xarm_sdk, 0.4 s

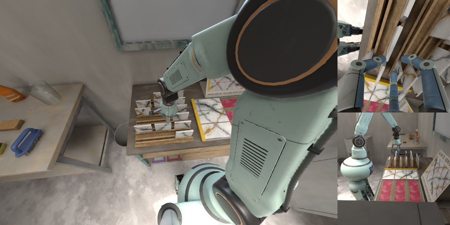R 359 176 151, 1 3 -100, 99 -11 0, 41, tips 0 -29 147, 25 14 147, -25 14 147. Base. Head -6 57. Camera 37 203 710, 54 -5 -84, -10 -100 0
arm.set_servo_cartesian([358.5, 175.6, 151.5, 179.8, -1.6, 83.8])
arm.set_gripper_position(246)
arm.move_thumb(0.0, -28.5, 146.6)
arm.move_index(24.9, 14.1, 147.0)
arm.move_middle(-24.5, 14.5, 147.0)
base.move(0.0, 0.0, 0.0)
head.move(-5.7, 57.4)

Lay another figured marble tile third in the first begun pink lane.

arm.set_servo_cartesian([345.8, 208.2, 146.7, 179.8, -0.2, 90.3])
arm.move_thumb(0.0, -29.2, 146.8)
arm.move_index(24.6, 14.4, 147.1)
arm.move_middle(-24.8, 14.8, 147.1)
base.move(0.0, 0.1, 0.0)
head.move(-5.5, 57.4)
